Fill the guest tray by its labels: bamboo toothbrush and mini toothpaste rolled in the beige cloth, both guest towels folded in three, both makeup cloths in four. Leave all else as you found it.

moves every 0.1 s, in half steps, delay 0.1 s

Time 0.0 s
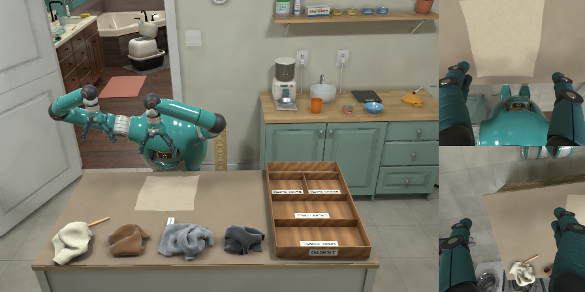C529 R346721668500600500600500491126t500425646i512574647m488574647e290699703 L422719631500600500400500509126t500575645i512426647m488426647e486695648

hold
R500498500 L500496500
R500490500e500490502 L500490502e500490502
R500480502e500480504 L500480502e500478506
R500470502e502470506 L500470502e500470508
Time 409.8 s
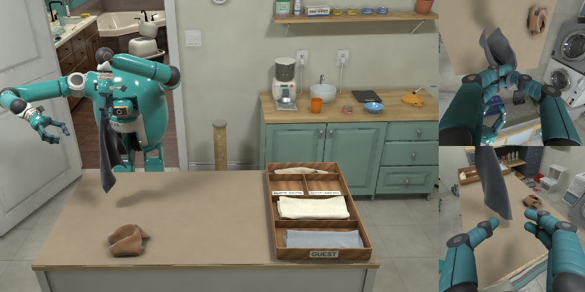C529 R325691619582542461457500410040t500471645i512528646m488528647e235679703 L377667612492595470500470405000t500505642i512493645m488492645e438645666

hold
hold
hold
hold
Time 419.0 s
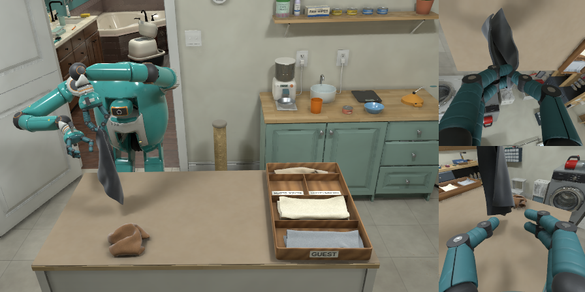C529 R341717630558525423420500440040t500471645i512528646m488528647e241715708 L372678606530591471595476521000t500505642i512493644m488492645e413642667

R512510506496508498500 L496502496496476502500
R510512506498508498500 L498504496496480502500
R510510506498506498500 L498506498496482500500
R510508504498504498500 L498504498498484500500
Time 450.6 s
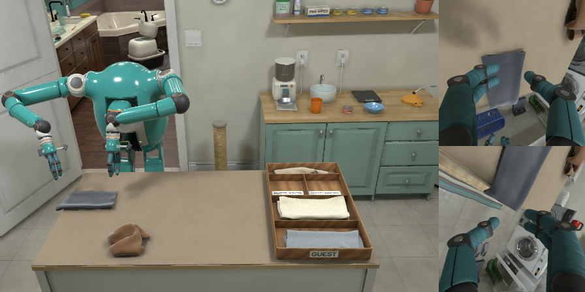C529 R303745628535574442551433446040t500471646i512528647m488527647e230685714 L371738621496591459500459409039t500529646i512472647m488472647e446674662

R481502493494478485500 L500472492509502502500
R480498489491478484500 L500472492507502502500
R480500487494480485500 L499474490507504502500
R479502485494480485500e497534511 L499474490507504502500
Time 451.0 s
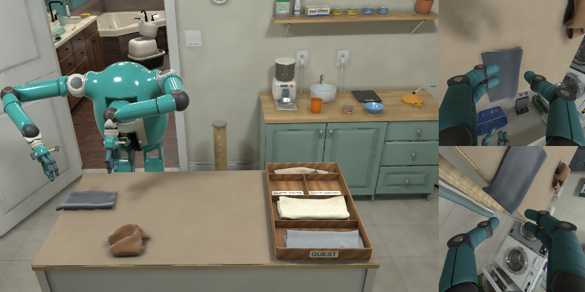C529 R299745626552566446551425458040t500471646i512528647m488527647e229682716 L371732619493593464499464407039t500529646i512472647m488472647e446672662

R484502486493478483500e499564513 L499472490507502502500
R482502486491478484500e505574511 L499470490509502502500
R481498484491478484500 L499470490509502502500
R481502484493478483500 L499472490507502502500
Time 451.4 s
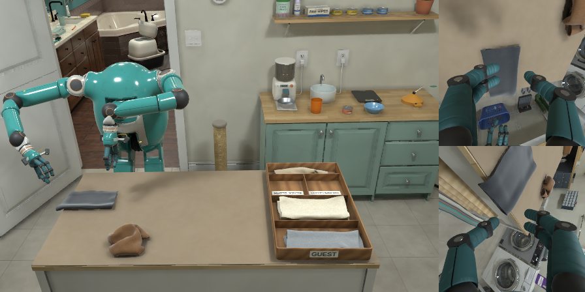C529 R295745623568556452547417469040t500471646i512528647m488527647e230696719 L370725617491595470497470405039t500529646i512472647m488472647e445669662

R484504486494480485500 L500478492507504502500
R486500485493482488500 L498476492506504500500
R489502489495486489500 L498480494504502501500
R492502492496488493500 L499486496504500501500
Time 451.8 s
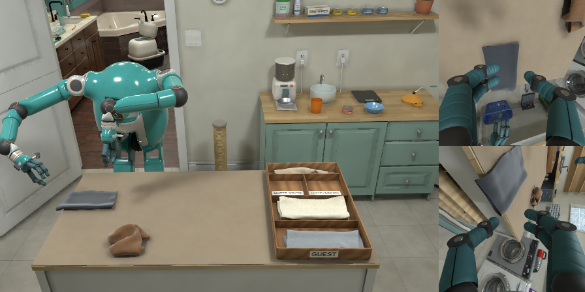C529 R292745620579547460542412479040t500471646i512528647m488527647e233705716 L370721615489596475495474404039t500529646i512472647m488472647e444667662

R494500493497492495500 L501492496
L499496498
hold
hold
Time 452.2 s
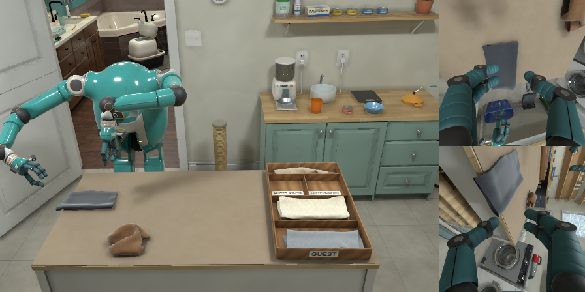C529 R291745619583542464539409483040t500471646i512528647m488527647e236709714 L370718615489597477495476403039t500529646i512472647m488472647e443667662

R500508500502500501500e502512499 L500508500
R501528502504500501500e509552502 L501528498502500501500e505530486
R501550504504500499500e512590507 L501548498504500501500e508560475
R501556502e514604507 L500556500e509574471
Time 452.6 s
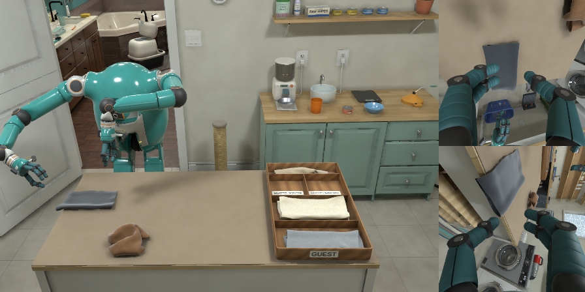C529 R291748619583543465539410482040t500471646i512528647m488527647e237714714 L370721615489597477496477403039t500529646i512472647m488472647e444669661

R499548498e518600504 L500550500e508572475
R499540498e515586500 L500538500e507564480
R499534498e510576499 L500532500e504558482
R501530498498500501500e512574499 L500530500e502558483
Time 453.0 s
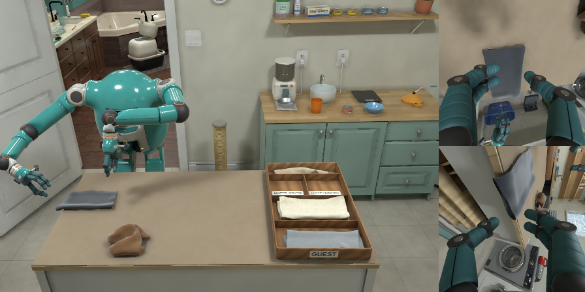C529 R291760620583543465539410481040t500471646i512528647m488527647e240735715 L370733615488597479495478403039t500529646i512472647m488472647e446686655

R501524498e514570496 L500526500498500499500e500556485
R501512498498500499500e511562495 L500512500e499546488
R499500498496500499500e511540495 L500500500498500501500e498526494
Re508516498
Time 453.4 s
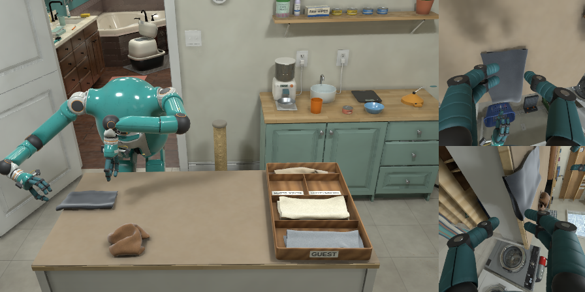C529 R291765619583543464539410482040t500471646i512528647m488527647e242750714 L370739615489597477495477403039t500529646i512472647m488472647e446698652

hold
hold
hold
R504506499500496494500
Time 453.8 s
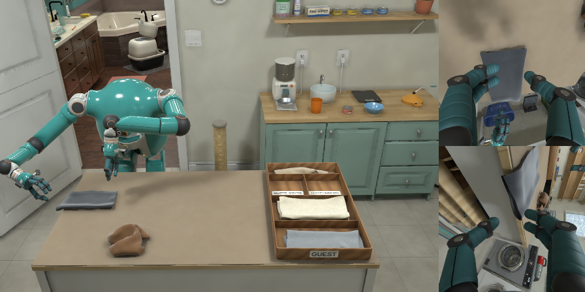C529 R291765619583542464539409483040t500471646i512528647m488527647e243752714 L370738615489597477495476403039t500529646i512472647m488472647e446699652

R507510496496492486500t500501500
R511514493495488481500
R510516491494486477500
R512518491493484473500
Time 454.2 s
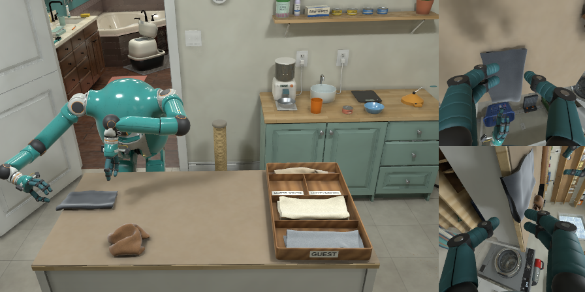C529 R293767618590531469529405488039t500472646i512528647m488527647e249757709 L370738615489597477495476403039t500529646i512472647m488472647e446699652

R514520490493484473500i500499500
R516520490493484473500
R516518490493484473500
R518516491493486475500
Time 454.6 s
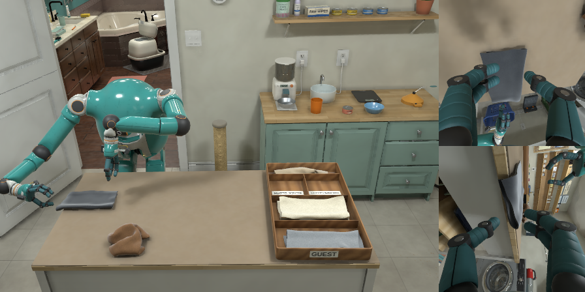C529 R295770616597513478512401495039t500472646i512527647m488527647e255760702 L370738615489597477495476403039t500529646i512472647m488472647e446699652

R518512491495488481500t500501500i500499500m500499500
R519508493496492486500
R519506495498496492500
R522504496
